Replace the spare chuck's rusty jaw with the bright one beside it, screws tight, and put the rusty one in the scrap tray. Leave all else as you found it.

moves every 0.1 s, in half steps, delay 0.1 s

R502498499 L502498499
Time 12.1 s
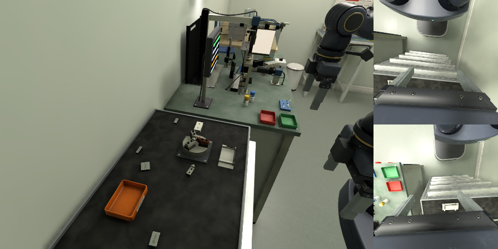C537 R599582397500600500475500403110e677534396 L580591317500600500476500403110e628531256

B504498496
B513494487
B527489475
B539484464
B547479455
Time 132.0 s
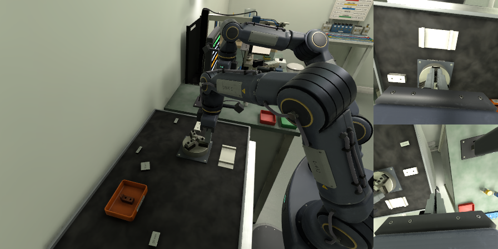C537 R539603451500600500539500592003e616555451 L521626394500600500473500404007e555542328

hold
hold
L503496497
L501480496
R500498492 L502466492502502500500
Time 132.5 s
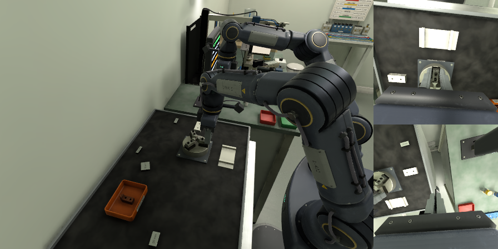C537 R539603451500600500539500592003e616555451 L521624394500600500472500404020e555541328

R481502460 L503466457502514500500
R464506425 L503474416500528500500
R454508404502502500500 L500478395500534500500
R453508403 L502478395500534500500
R454508406 L504478398498536500500
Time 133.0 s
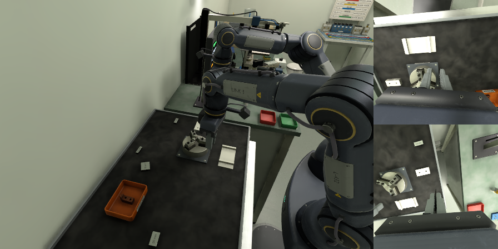C537 R529604433500600501539499592003e606556444 L521618375500600501452501413020e562536311

R454508406 L504478398498536500500
R454508406 L504478398500534500500
R454510406 L504478396500534500500
R454510406500502502500 L504478396498536501500
R455508408 L504480398498536501500
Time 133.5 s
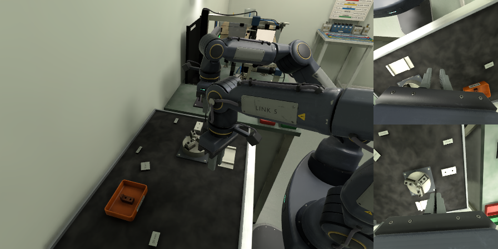C537 R517607408500600500540499592003e591561429 L522612348500600501426500433020e577534295

R454508406 L504478398498536500500
R459508411 L504478404498534500500
R475506444 L503486439498522500500
R494500482
hold
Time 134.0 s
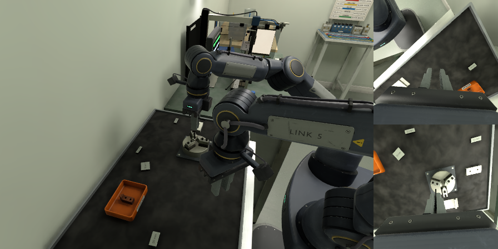C537 R508609391500600500540500591003e582567413 L522609329500600500413500451020e587533289

hold
L502498499
L502498499
R502498500
R502498500
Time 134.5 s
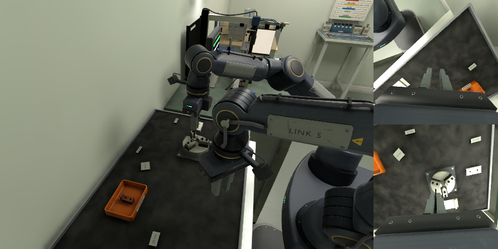C537 R508609391500600500540500592003e582567413 L522609329500600500413500451020e587533289

hold
hold
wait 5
R519502505
R534504511e519484546
R542504515e528482553
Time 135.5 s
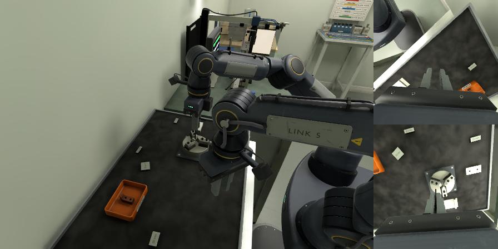C537 R512610392500600500540500592003e584565418 L522609329500600500413500451020e587533289

R542504515e528480544
R542504513
R540504512
R525506508
R510508502
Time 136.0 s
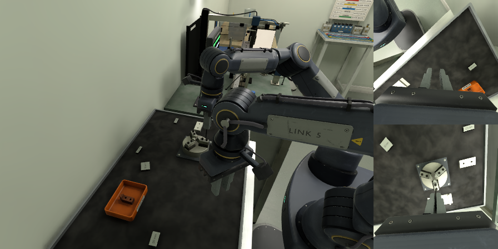C537 R520611395499600500540500591003e591560427 L522609329500600500413500451020e587533289

R502510500
R502510500
R504506501
hold
hold
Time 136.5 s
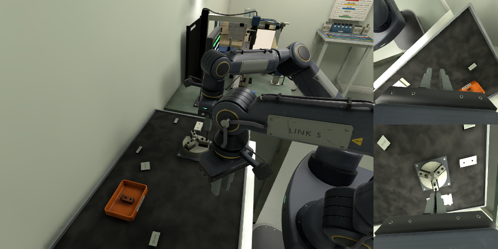C537 R520613395499600500540500591003e591561428 L522609329500600500413500451020e587533289

hold
R504500501498544500500
R504502501498588500500
R504502501500604498500
R504502499500604498500
